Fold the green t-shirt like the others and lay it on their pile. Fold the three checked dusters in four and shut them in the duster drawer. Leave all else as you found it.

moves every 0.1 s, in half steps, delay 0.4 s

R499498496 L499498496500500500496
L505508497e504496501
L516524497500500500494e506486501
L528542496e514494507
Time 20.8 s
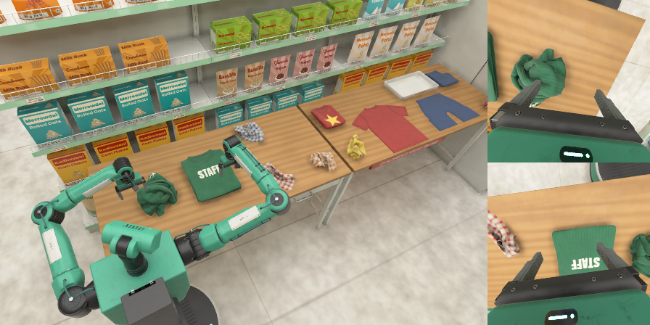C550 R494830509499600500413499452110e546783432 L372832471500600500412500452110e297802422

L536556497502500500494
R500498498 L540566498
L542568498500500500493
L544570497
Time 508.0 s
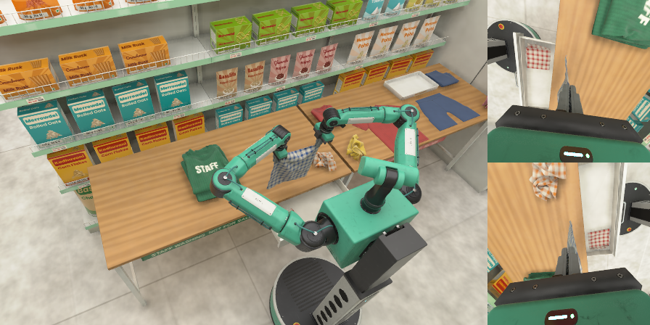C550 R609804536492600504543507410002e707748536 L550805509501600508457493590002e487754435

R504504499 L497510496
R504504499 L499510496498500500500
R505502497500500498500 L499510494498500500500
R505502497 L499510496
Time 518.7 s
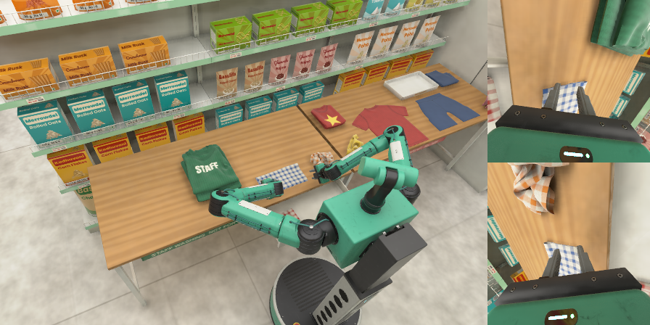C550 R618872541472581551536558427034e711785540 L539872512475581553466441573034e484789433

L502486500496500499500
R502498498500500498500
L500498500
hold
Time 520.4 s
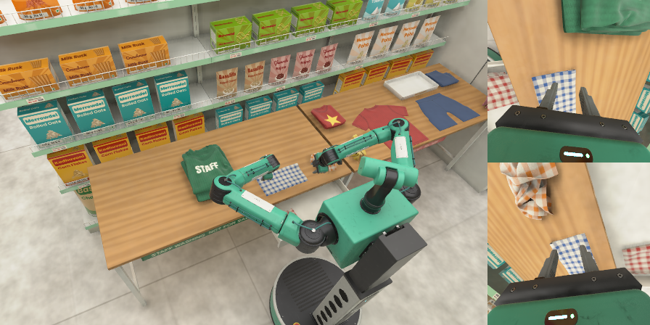C550 R616858540483593534512536407044e710774540 L538854524488594533484465592044e486771439

R499498494487532509500e498510500 L519492535488526502497e520492529
R499500496489532508500 L523494534490528502500e533502542
R497504496489532506500 L525498532489528504500
R495498497489530506500 L527492533489526504500
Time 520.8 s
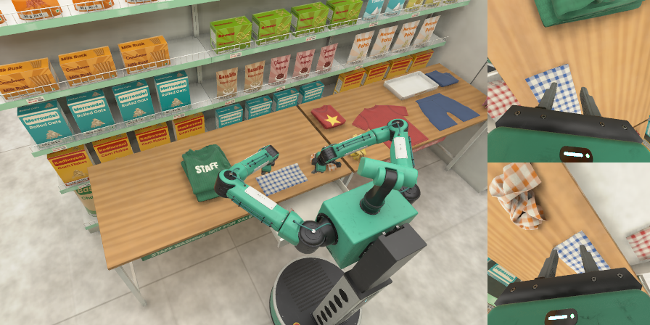C550 R615858540486595529488528405047e709775540 L540852533492596526504474596047e491770446

R495498495489530506500 L531494531488526502500
R497500496489532506503 L534498528488526502500
R495502497489532506500e494506501 L536498525488528502505
R495502497489530506496 L539500523488528502500
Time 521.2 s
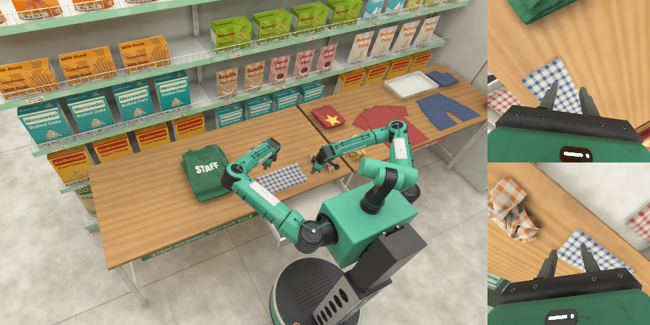C550 R615859540487596524464518408047e709778540 L545851541495598519525483595044e498769455

R495502495489528506500 L541500520490528502497
R495506497489526504500 L547506521492530502500
R491508498490524502500 L554514524492532500500
R491516498490524500500 L562526524490532500500
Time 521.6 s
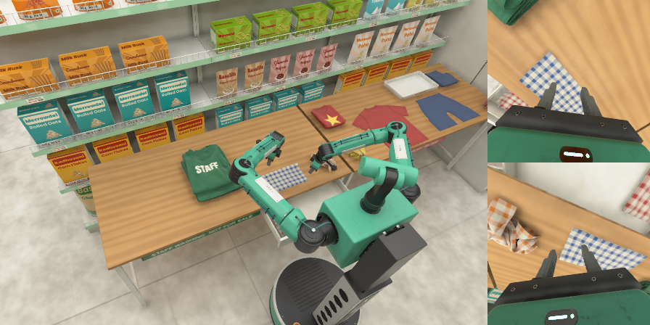C550 R614859539488597519443509418050e709780540 L552851548496599510544492590049e506770464

R491522498492524500500 L567532527492532500500e575532548
R489524498492522500500 L571536529494530499500e578534544
R489524498492520500504 L571538527494530499504e582540541
R487524498492518500500e480516502 L568540525494528499500e585544536
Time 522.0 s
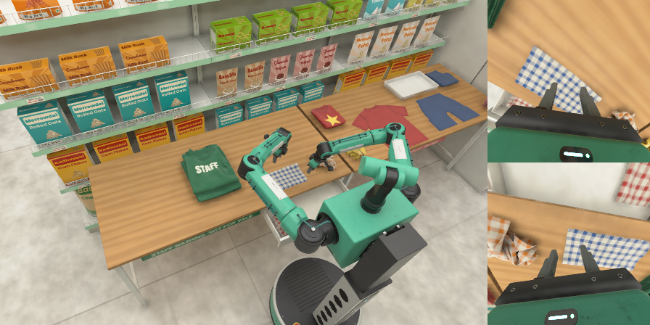C550 R612861539488598513428501431046e708782541 L563854553497600504563499577046e516774472

R487526496492518500500e480516502 L566542525494526499500e592546533
R487522498494518501500 L562538524494524499500
R489522498494514501500 L559536519496520499500
R491516498496512501500 L547528513498516500500
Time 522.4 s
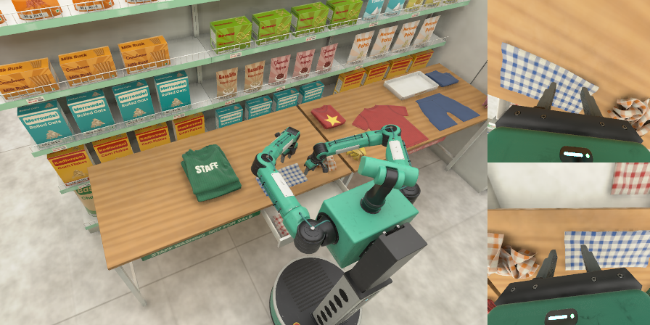C550 R610867539491599509418497443050e705786541 L578862559498600498579503561050e532781481

R493512497496508499500 L534520507498512500503
R495506497498506500503 L519512502498508500500
R497500496500502500500 L508502498500504500495
R499498496500500500495
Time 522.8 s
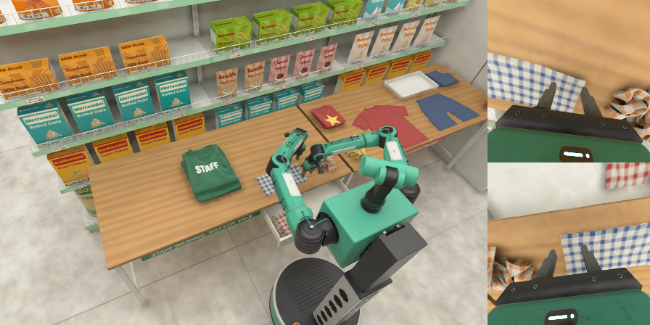C550 R608872539491600504412494454050e701790541 L592871565498600493588505547050e551790487

hold
R500498498
hold
hold
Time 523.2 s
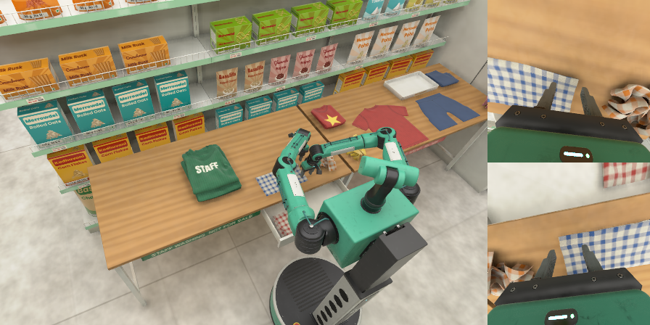C550 R607873539491600503410494457053e700791541 L596873566497600492591506542048e559793488

hold
hold
hold
R497498496 L497498496
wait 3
R502518498 L501516494
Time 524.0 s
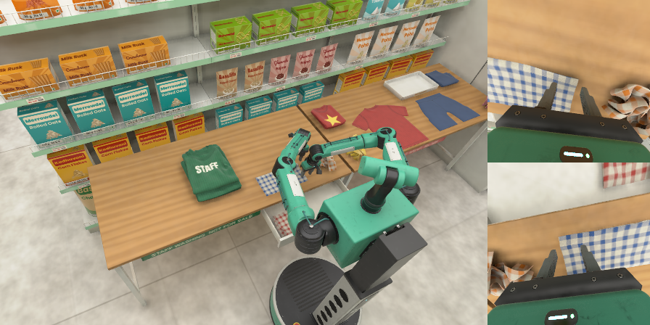C550 R607873539491600503410493457048e700791541 L596873566497600492591506542048e559793488

R501538496 L503538493
R503548495 L505548493
R502542498e489518498 L505544493
R503526495502500498500 L503526493
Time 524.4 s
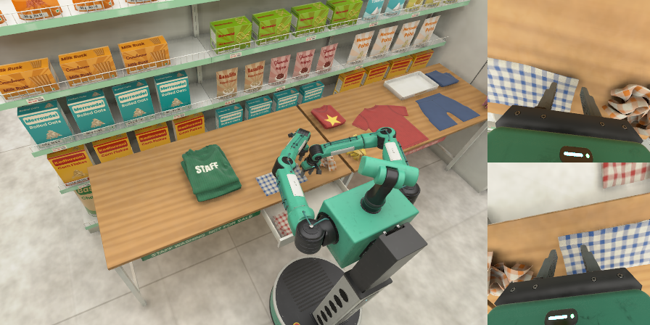C550 R607874539491600503410493457048e700791541 L595873566497600492591506542048e559793488

hold
R500498498
hold
hold
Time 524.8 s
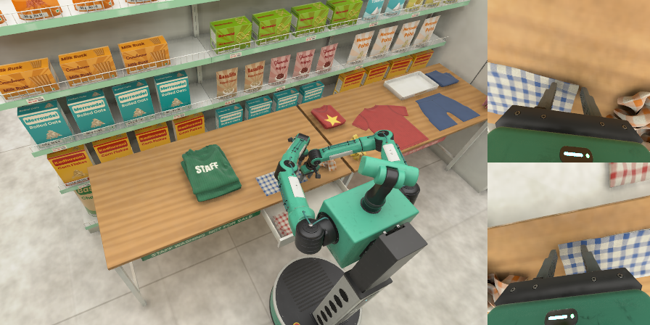C550 R608883539492600503410494457048e699796541 L596883565497600492591506542048e562799487

hold
R498498498 L499498496500498500500
R498502498498498502500 L499500496
R498504498 L501502496
R500504498 L501502496
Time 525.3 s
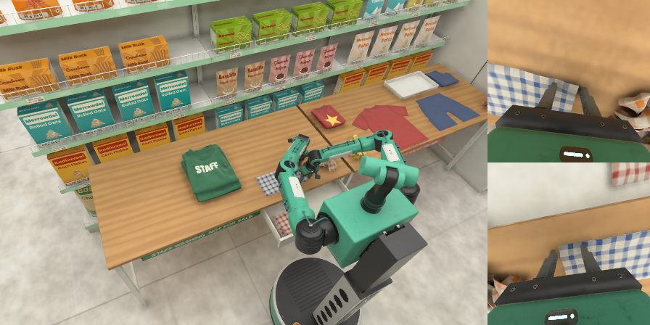C550 R608884539492600503410494457048e698796541 L596884565497600492591506542048e562800487

R497502496 L499502496
R497502496 L497502495
R499504496 L499502494
R500504498 L499504494
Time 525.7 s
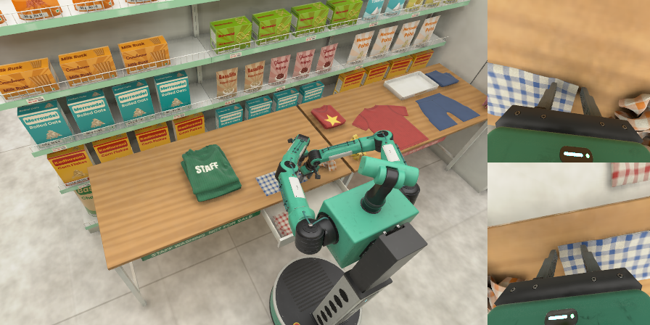C550 R607885539491600503410493456048e699796541 L596884565497600492590506543048e563800487

R497504496500500500495 L497504495500500500494
L495502493
R493502495500500500489 L493502493498500500494
R491502494 L490502492
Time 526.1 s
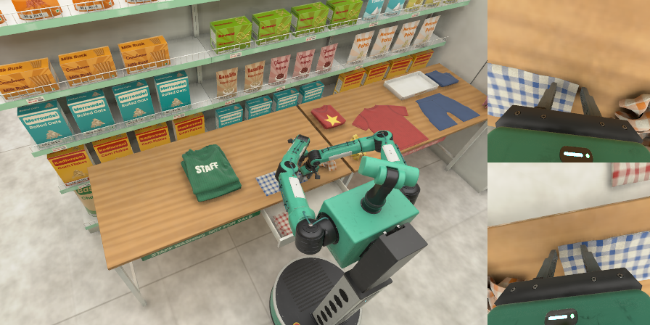C550 R607885539491600503410493456048e698797541 L597885565498600493590505543048e563801487

R490502492500500502492 L488502492500500500490
R493502493 L488502492500500500490
R495502495500500500496 L490502492500500500497
R495502495 L493502493
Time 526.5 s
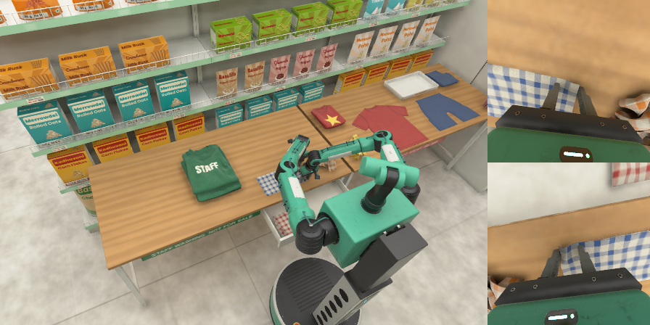C550 R607885539492600503410494456037e698797541 L597885565498600493590505543037e562801487

R495504495500500500494 L493502493498500500494
R493504495 L493502493
R495502495500500500494 L493502493500500500495
R495504495 L493504493
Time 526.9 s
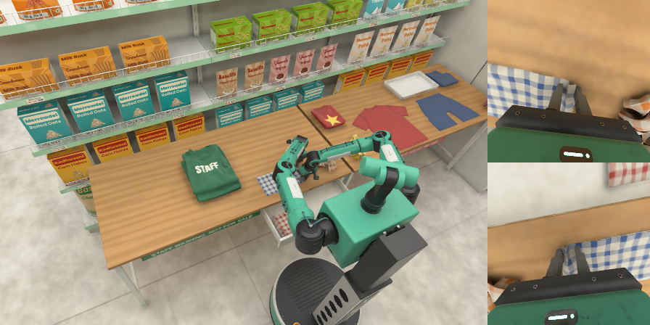C550 R605885538491600503410493456024e697797541 L595885564498600493590505543024e559801486

R495504495500500498495 L493504493500500500495
R495504493 L493502493
R495504493500500500495 L491502494500500500494
R493504493500500500495 L491502494500500500494
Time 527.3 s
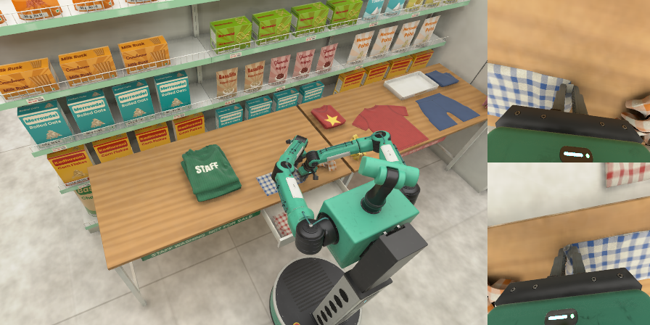C550 R604885538491600503410493456013e696797541 L593885563498600492590505543014e558800486

L493504495500500500495
L497502496500500498495
L497502496500500498495
R499504496500500500490
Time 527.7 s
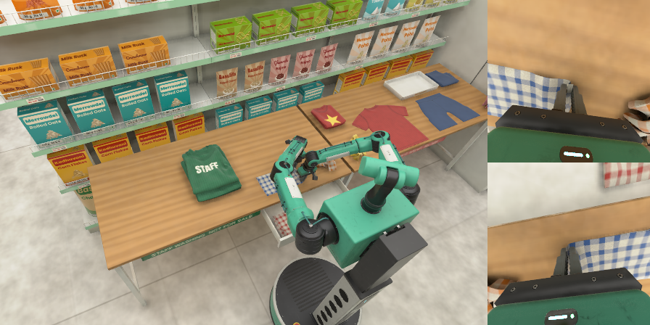C550 R603885537491600503410493456005e695798541 L592885563497600492590506543011e556800486

L497504496
hold
hold
hold
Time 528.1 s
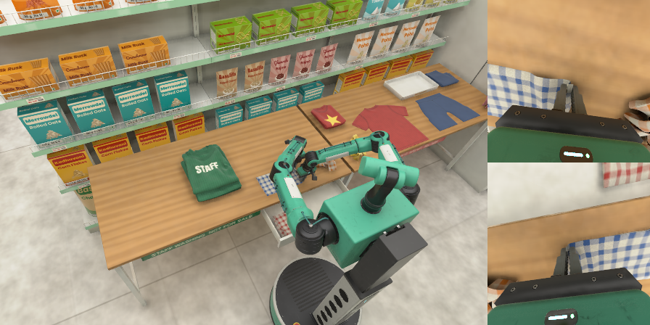C550 R603885537491600503410493456005e694798541 L592885562498600492590505542011e556800486

hold
R494488491 L491488494
R487474488 L485472489
R484464489500502498500 L482462489
R484462489 L483460487500500502500
R484460489 L485460489
R486464491 L485462489
